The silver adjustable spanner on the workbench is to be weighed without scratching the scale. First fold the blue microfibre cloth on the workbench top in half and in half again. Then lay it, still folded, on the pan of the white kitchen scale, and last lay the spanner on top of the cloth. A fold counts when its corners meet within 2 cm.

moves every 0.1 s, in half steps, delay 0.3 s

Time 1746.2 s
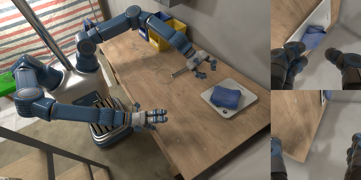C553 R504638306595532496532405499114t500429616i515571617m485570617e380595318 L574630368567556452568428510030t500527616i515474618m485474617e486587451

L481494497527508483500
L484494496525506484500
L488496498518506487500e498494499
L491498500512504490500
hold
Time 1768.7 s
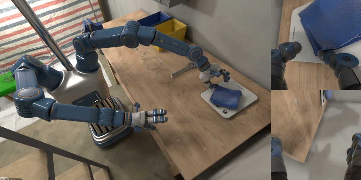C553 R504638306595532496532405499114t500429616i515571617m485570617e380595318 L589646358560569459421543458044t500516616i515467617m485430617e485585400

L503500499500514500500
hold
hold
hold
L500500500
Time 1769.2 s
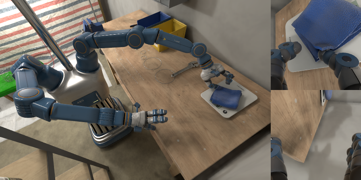C553 R504638306595532496532405499114t500429616i515571617m485570617e380595318 L590645357552569450415544472044t500516616i515467617m485430617e489594407

hold
hold
Li500506501
L500498500500502500500i500505501
Li500505501
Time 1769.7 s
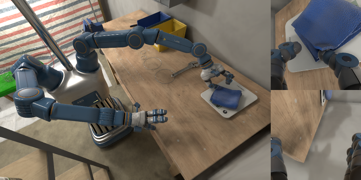C553 R504638306595532496532405499114t500429616i515571617m485570617e380595318 L590645357552569450415544472044t500516616i515467617m485430617e489595407

Li500505501
Li500505501
Li500505501
Li500506500
Li500507499
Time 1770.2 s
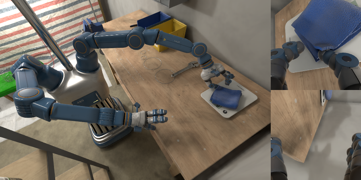C553 R504638306595532496532405499114t500429616i515571617m485570617e380595318 L590645357552569449414544472041t500516616i515473619m485430617e489595407

Li500508498
hold
hold
hold
hold
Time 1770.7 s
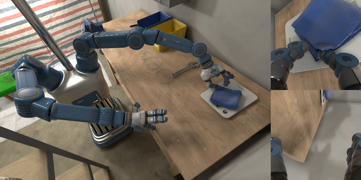C553 R504638306595532496532405499114t500429616i515571617m485570617e380595318 L590645357552569449414544472037t500516616i515481618m485430617e489595407

L499500502
hold
hold
hold
hold
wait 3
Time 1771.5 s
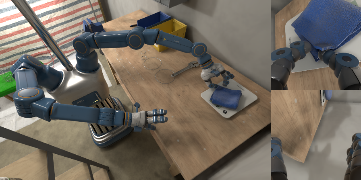C553 R504638306595532496532405499114t500429616i515571617m485570617e380595318 L590645357552569449414544472036t500516616i515483617m485430617e489595407

hold
Li500506499
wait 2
Li500505499
Li500505499
Li500505499
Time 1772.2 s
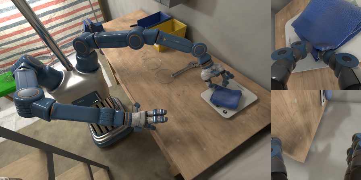C553 R504638306595532496532405499114t500429616i515571617m485570617e380595318 L590645357552569449414544472034t500516616i515487617m485430617e489595407

Li500505499
Li500505499
Li500505498
Li500505498
Li500505498
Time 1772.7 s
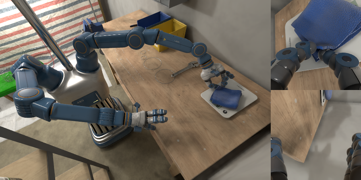C553 R504638306595532496532405499114t500429616i515571617m485570617e380595318 L590645357552569449414544472032t500516616i515493616m485430617e489595407

Li500505498
Li500505498
Li500505498
Li500505498
Li500503499
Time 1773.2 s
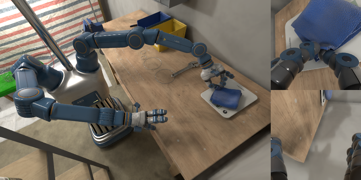C553 R504638306595532496532405499114t500429616i515571617m485570617e380595318 L590645357552569449414544472029t500516616i515499614m485430617e489595407

Li500501500
Li500499501
Li500495503
hold
Li500495502
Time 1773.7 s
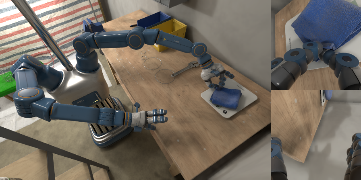C553 R504638306595532496532405499114t500429616i515571617m485570617e380595318 L590645357552569449414544472027t500516616i516502614m485430617e489595407

Li500495502
Li500495502
Li500495502
Li500495502
Li499495502
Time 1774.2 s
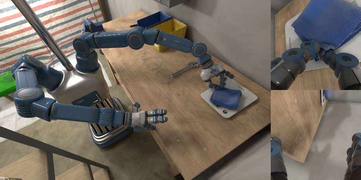C553 R504638306595532496532405499114t500429616i515571617m485570617e380595318 L590645357552569449414544472030t500516616i516496617m485430617e489595407

Li499495501
Li500495501
Li500495501
Li500494501
Li500494501
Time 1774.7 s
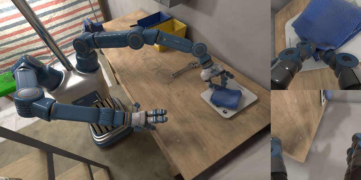C553 R504638306595532496532405499114t500429616i515571617m485570617e380595318 L590645357552569449414544472033t500516616i515490619m485430617e489595407

Li500494501
Li500494500
Li500494500
Li500494500
Li500494500
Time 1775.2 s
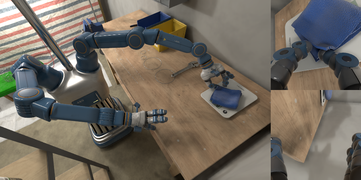C553 R504638306595532496532405499114t500429616i515571617m485570617e380595318 L590645357552569449414544472037t500516616i515483620m485430617e489595407

Li500494500
Li500494500
Li500494499
Li500495499
Li500495499
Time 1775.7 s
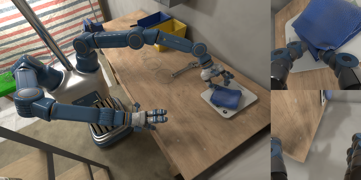C553 R504638306595532496532405499114t500429616i515571617m485570617e380595318 L590645357552569449414544472040t500516616i515476620m485430617e489595407

Li500495499
Li500495499
Li500494499
L499498502500498500500i500493499
L500500504500494500500i500493500
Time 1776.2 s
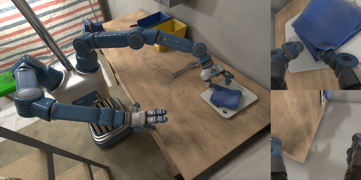C553 R504638306595532496532405499114t500429616i515571617m485570617e380595318 L590645357552569449414544472043t500516616i515469618m485430617e489595407

L499500506498490499500i500494500
L501498507498490499500
L503498508500488500500
L503498508500486500500
L502498510500484500500
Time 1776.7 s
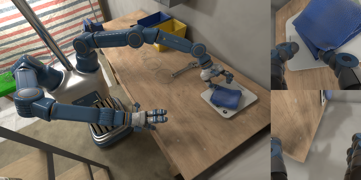C553 R504638306595532496532405499114t500429616i515571617m485570617e380595318 L590646358554569452416544468047t500516616i515461618m485430617e488591408

L501500512500486500500
L500500513500488500500
L497500514500488500500e493478487
L495500513500490500500e495480493
L494498511500494500500e496484498
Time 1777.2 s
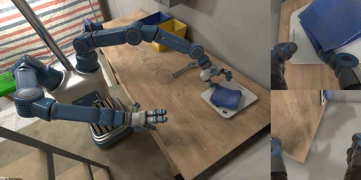C553 R504638306595532496532405499114t500429616i515571617m485570617e380595318 L590646361560569459421544457048t500516616i515460618m485430617e487586406

L493500512
L491500509500498500500
L491500509
L492498507500498500500
L491500509
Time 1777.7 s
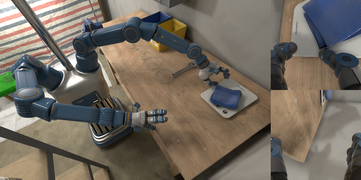C553 R504638306595532496532405499114t500429616i515571617m485570617e380595318 L589646364562569463424543452048t500516616i515460618m485430617e486581406

L492498507
L492498507
L492498507
L493496505
L495498504
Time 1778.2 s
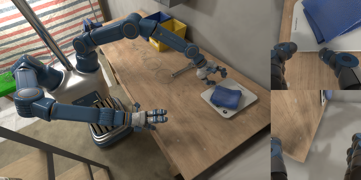C553 R504638306595532496532405499114t500429616i515571617m485570617e380595318 L587646366563568463424544451048t500516616i515460618m485430617e485578408

hold
hold
hold
hold
L497480505
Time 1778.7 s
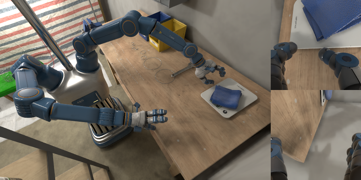C553 R504638306595532496532405499114t500429616i515571617m485570617e380595318 L586646367563569463424544451048t500516616i515460618m485430617e485576408

L493462510497498501500
L491460509491490504500
L492470503486482509500
L493484496484478509500
L495492493481476510500
L495494493479474509500
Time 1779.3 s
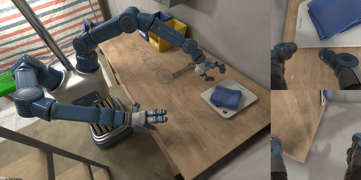C553 R504638306595532496532405499114t500429616i515571617m485570617e380595318 L584639368563568464426540446048t500516616i515460618m485430617e482570409

L495494493479474509500
L497496494479474509500
L495496493479474509500
L495496493481474510500
L495496493481474510500
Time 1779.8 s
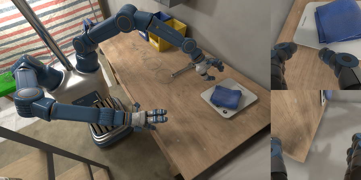C553 R504638306595532496532405499114t500429616i515571617m485570617e380595318 L583637366565568466439521424048t500516616i515460618m485430617e480568404

L493496492479474509500
L495496493479474509500
L497496494481474510500
L495496493481474510500
L494496490479474509500
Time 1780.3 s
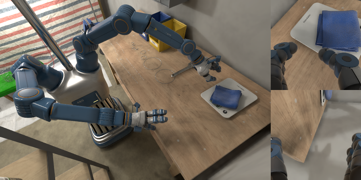C553 R504638306595532496532405499114t500429616i515571617m485570617e380595318 L582636364567568469459500409048t500516616i515460618m485430617e477567399

L495496493479474509500
L495496493481476510500
L495496493484480509500
L497498494487484507500
L498498499491488504500
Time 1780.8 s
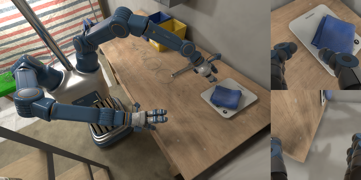C553 R504638306595532496532405499114t500429616i515571617m485570617e380595318 L581635362567569473483478404048t500516616i515460618m485430617e475567392

hold
hold
L500500500
hold
Lt500506500m500499499
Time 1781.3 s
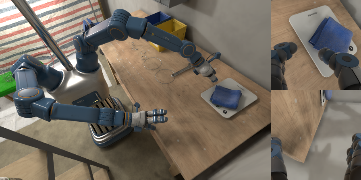C553 R504638306595532496532405499114t500429616i515571617m485570617e380595318 L580635361567570474495470405048t500516616i515460618m485430617e474567390

Lt500506499m500508503
Lt500506499m500512504
Lt500507500m500512504
Lt500509500m500512503
Lt500509501m500512503
Lt500510501m500512502
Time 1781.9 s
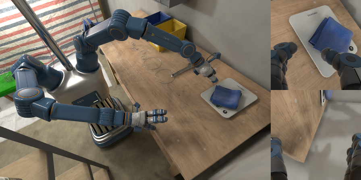C553 R504638306595532496532405499114t500429616i515571617m485570617e380595318 L580635361567570474495470405050t500522615i515460618m485438620e474568390

Lt500511501m500512501
Lt500511501m500513501
Lt500511500m500511500
Lt500510499m500510500
Lm500510500
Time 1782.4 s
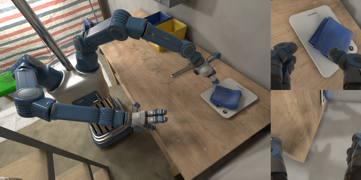C553 R504638306595532496532405499114t500429616i515571617m485570617e380595318 L580635361567570474495470405056t500535617i515460618m485454623e474568390

Lm500509500
Lm500509500
Lm500509499
Lm500509499
Lm500509498
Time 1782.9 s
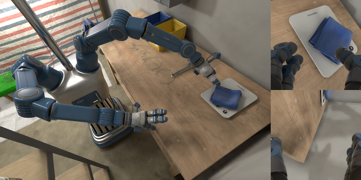C553 R504638306595532496532405499114t500429616i515571617m485570617e380595318 L580635361567570474495470405059t500545616i515460618m485467623e474568390

Lm500509498
Lm500509498
Lm500508498
Lm500508498
Lm500506498
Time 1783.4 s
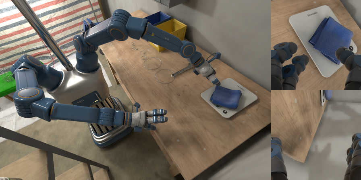C553 R504638306595532496532405499114t500429616i515571617m485570617e380595318 L580635361567570474495470405054t500545616i515460618m485478621e474568390

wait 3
Lm500501500
hold
hold
L504510497
L505522494
L508528493
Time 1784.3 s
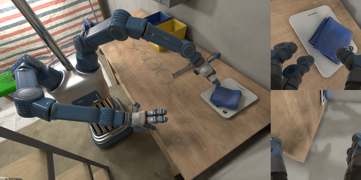C553 R504638306595532496532405499114t500429616i515571617m485570617e380595318 L580635361567570474495470405049t500545616i515460618m485486619e474568390

L508524493500498500500
L506524492
L506520492
L504512497
L502504501
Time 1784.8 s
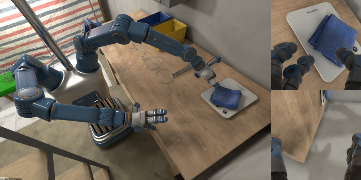C553 R504638306595532496532405499114t500429616i515571617m485570617e380595318 L582641359567570475495470405049t500545616i515460618m485487619e476574388

hold
hold
hold
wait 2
L500496500
hold
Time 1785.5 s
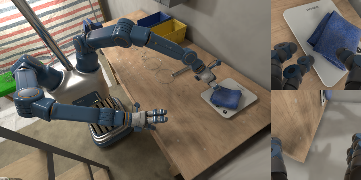C553 R504638306595532496532405499114t500429616i515571617m485570617e380595318 L583644358567570475496470405049t500545616i515460618m485487619e476576388

hold
hold
L503506499
L506512497
L507516495500502500500
L508514493
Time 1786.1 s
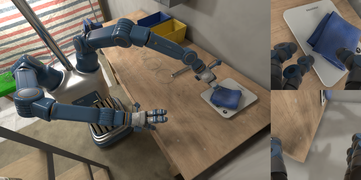C553 R504638306595532496532405499114t500429616i515571617m485570617e380595318 L583644358567570475495470405049t500545616i515460618m485487619e477577387

L508506493
L508500493
L508500493
L508498493
L506498492
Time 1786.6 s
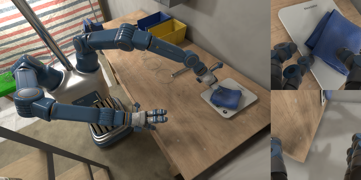C553 R504638306595532496532405499114t500429616i515571617m485570617e380595318 L585646356567570474495470405049t500545616i515460618m485487619e478582387

L505494494
L505490496
L505490496
L505492496
L504494497
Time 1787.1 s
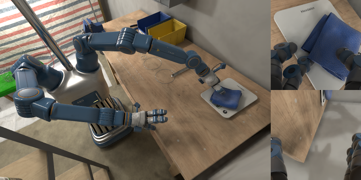C553 R504638306595532496532405499114t500429616i515571617m485570617e380595318 L587645354567570474495470405049t500545616i515460618m485487619e479586386

L505492496
L505492496
hold
hold
hold
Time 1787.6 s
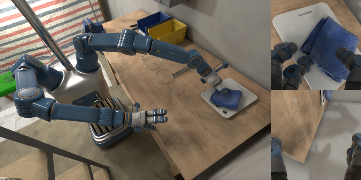C553 R504638306595532496532405499114t500429616i515571617m485570617e380595318 L589644353567570474495470405049t500545616i515460618m485487619e479588386

Lt500491501
Lt500494503
hold
Lt500495503
Lt500494503
hold
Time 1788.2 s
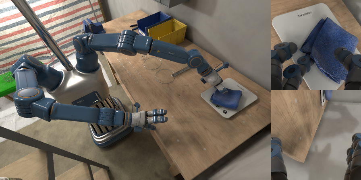C553 R504638306595532496532405499114t500429616i515571617m485570617e380595318 L589644353567570474495470405044t500540617i515460618m485487619e479588386

Lt500493501
Lt500490500
Lt500489499
Lt500489499
Lt500489498
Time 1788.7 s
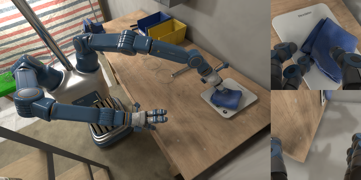C553 R504638306595532496532405499114t500429616i515571617m485570617e380595318 L589644353567570474495470405037t500533620i515460618m485487619e479588386

Lt500488497
Lt500489496
hold
Lt500496498
hold
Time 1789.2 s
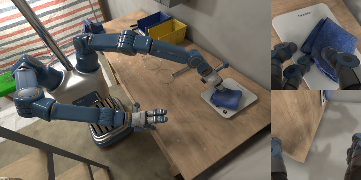C553 R504638306595532496532405499114t500429616i515571617m485570617e380595318 L589644353567570474495470405022t500518618i515460618m485487619e479588386

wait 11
Lt500494496
hold
hold
hold
hold
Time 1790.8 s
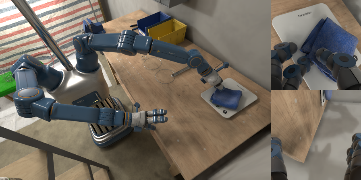C553 R504638306595532496532405499114t500429616i515571617m485570617e380595318 L589644353567570474495470405013t500509614i515460618m485487619e479588386

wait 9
Lt500496497
hold
hold
hold
hold
hold
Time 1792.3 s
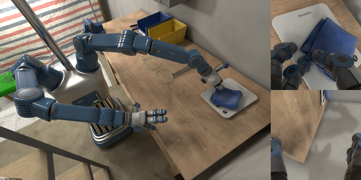C553 R504638306595532496532405499114t500429616i515571617m485570617e380595318 L589644353567570474495470405008t500504610i515460618m485486619e479588386

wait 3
Lm500505499
hold
hold
Lm500505499
Lm501505499
hold
Lm501505498
Lm501505498
Lm501505498
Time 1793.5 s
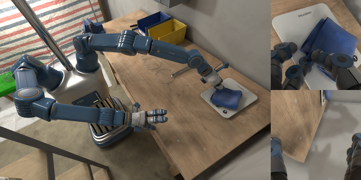C553 R504638306595532496532405499114t500429616i515571617m485570617e380595318 L589644353567570474495470405007t500504610i515460618m484489620e479588386

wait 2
L499496502m501505498
L499492502
L497492501
L496492503
L496492503
L496490503
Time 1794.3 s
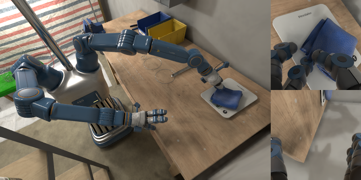C553 R504638306595532496532405499114t500429616i515571617m485570617e380595318 L589643353567570474495470405008t500505611i515460618m484490620e479587386

L496492503
L498494504
L499496502
hold
hold
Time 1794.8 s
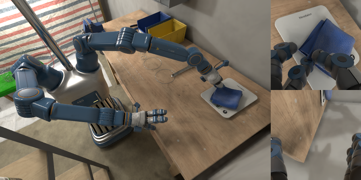C553 R504638306595532496532405499114t500429616i515571617m485570617e380595318 L588641353567570474495470405008t500505611i515460618m484490620e478585386

L504498502
L505498503
L507500504
L505500503
L505500503
L506498501
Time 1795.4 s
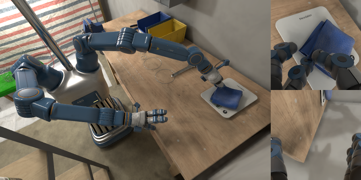C553 R504638306595532496532405499114t500429616i515571617m485570617e380595318 L589640354567570474495470405008t500505611i515460618m484490620e479586386

L507498504
L505500503
hold
L500498500
hold
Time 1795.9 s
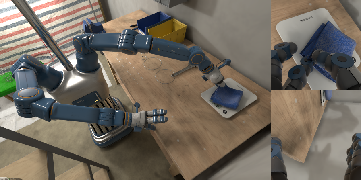C553 R504638306595532496532405499114t500429616i515571617m485570617e380595318 L591640354567570474495470405008t500505611i515460618m484490620e481589388

hold
L501502503
L501504503
L501504503
L501504503
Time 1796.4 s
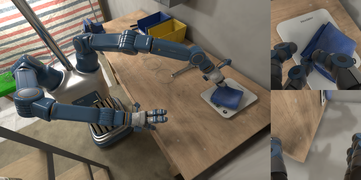C553 R504638306595532496532405499114t500429616i515571617m485570617e380595318 L591641354567570474495470405008t500505611i515460618m484490620e481589388

hold
L502500501
hold
hold
Lt500499500
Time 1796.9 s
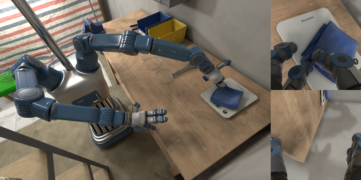C553 R504638306595532496532405499114t500429616i515571617m485570617e380595318 L591642355567570474495470405008t500505611i515460618m484490620e481590388

Lt500510505
Lt500506500
Lt500506500
Lt500506500
Lt500507501
Lt500508502
